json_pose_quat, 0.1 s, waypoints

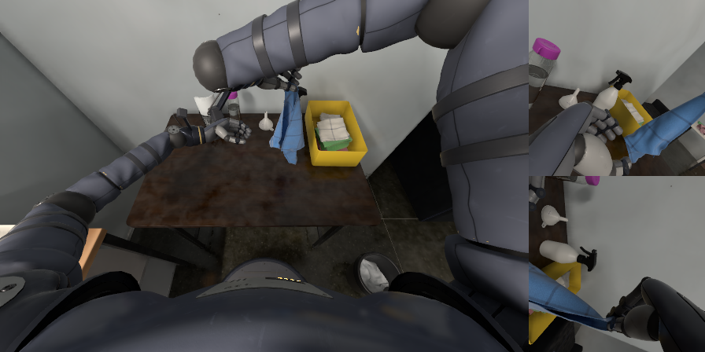R 554 -68 1046, 13 -87 -47, 99 14 0, 0, tips 15 42 126, 22 51 126, 4 49 126, -13 47 121, -27 49 109. L 567 68 859, -30 -92 -25, -95 31 0, 34, tips 15 -23 124, 21 -71 125, 4 -71 125, -13 -72 121, -28 -73 109. Base. Head 0 57. Camera 120 0 1301, 54 0 -84, 0 -100 0
{"right": {"position": [0.554, -0.068, 1.046], "rotation": [0.389, 0.561, 0.648, -0.337], "gripper": 0.000, "thumb": [0.015, 0.042, 0.126], "index": [0.022, 0.051, 0.126], "middle": [0.004, 0.049, 0.126], "ring": [-0.013, 0.047, 0.121], "little": [-0.027, 0.049, 0.109]}, "left": {"position": [0.567, 0.068, 0.859], "rotation": [0.494, 0.465, -0.640, 0.360], "gripper": 0.034, "thumb": [0.015, -0.023, 0.124], "index": [0.021, -0.071, 0.125], "middle": [0.004, -0.071, 0.125], "ring": [-0.013, -0.072, 0.121], "little": [-0.028, -0.073, 0.109]}, "base": [0.000, 0.000, 0.000], "head": [0.002, 1.001]}

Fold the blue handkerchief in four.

{"right": {"position": [0.554, -0.067, 1.046], "thumb": [0.017, 0.060, 0.120], "index": [0.020, 0.040, 0.122], "middle": [0.005, 0.044, 0.124]}, "left": {"rotation": [0.489, 0.466, -0.644, 0.359], "thumb": [0.015, -0.022, 0.124]}, "base": [0.000, 0.000, 0.001], "head": [-0.008, 0.999]}
